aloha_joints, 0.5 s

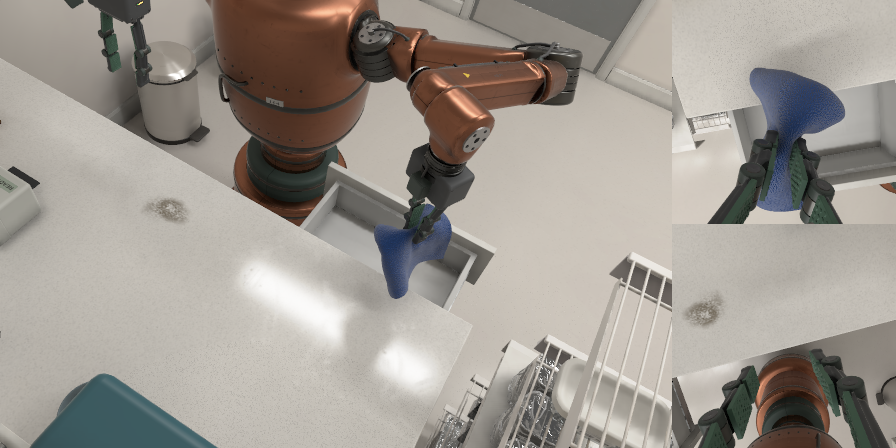R joints 138 64 -98 98 -54 90 -122, 493 -102 1133, 8 0 -100, 0 -100 0, 58. L joints 80 112 -49 113 117 -103 2, 451 521 1065, 0 0 -100, -44 -90 0, 15. Torso joints 272. Camera 1089 606 1873, -56 -21 -80, -50 86 13
[1.403, 1.954, -0.855, 1.976, 2.041, -1.803, 0.038, 0.11, 2.406, 1.114, -1.705, 1.707, -0.951, 1.575, -2.129, 0.42, 0.272]

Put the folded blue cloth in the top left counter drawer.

[1.427, 2.174, -0.975, 2.104, 2.098, -1.701, 0.319, 0.06, 2.408, 1.114, -1.704, 1.706, -0.951, 1.577, -2.128, 0.42, 0.271]
